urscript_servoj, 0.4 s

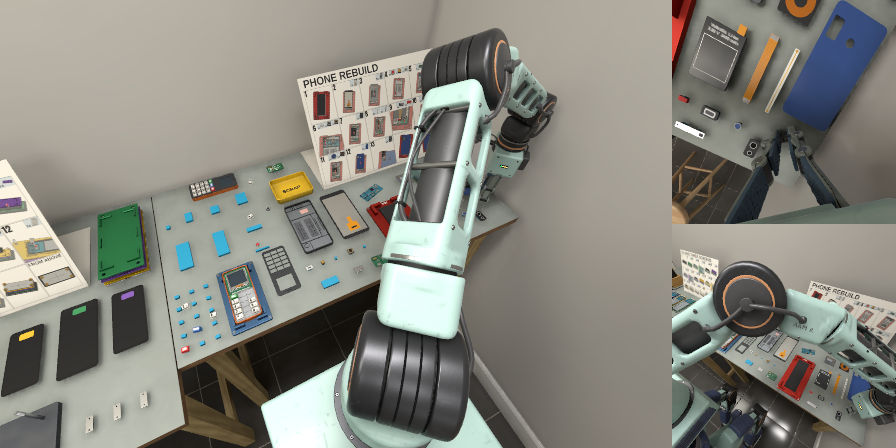R joints 40 60 -35 72 36 59 58, 340 -529 22, 0 0 -100, 67 -75 0, 13. Torso joints 331. Base. Camera -13 101 660, 55 -28 -78, -45 -89 0
servoj([0.6989, 1.0460, -0.6122, 1.2622, 0.6225, 1.0234, 1.0154])
rq_move(230)
set_torso([0.331])
set_base([0.000, 0.000, 0.0000])

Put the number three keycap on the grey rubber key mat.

servoj([0.6818, 1.0023, -0.6258, 1.2836, 0.6072, 1.0467, 1.0226])
rq_move(238)
